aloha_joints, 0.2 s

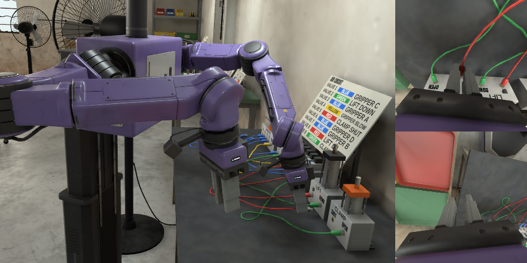R joints 143 91 41 122 -55 -99 17, 427 -360 213, 14 14 -98, -70 72 0, 23. L joints 99 -2 55 72 -69 -69 108, 562 -32 65, 28 7 -96, -24 97 0, 11. Torso joints 831. Base. Camera 554 -974 541, -29 91 -30, 95 32 5
[1.720, -0.036, 0.959, 1.260, -1.204, -1.196, 1.891, 0.12, 2.499, 1.588, 0.711, 2.126, -0.967, -1.736, 0.304, 0.25, 0.831, 0.000, 0.000, 0.000]

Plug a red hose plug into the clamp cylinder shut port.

[1.706, -0.058, 0.957, 1.206, -1.182, -1.209, 1.896, 0.00, 2.499, 1.588, 0.711, 2.125, -0.967, -1.735, 0.304, 0.25, 0.832, 0.000, 0.000, 0.000]
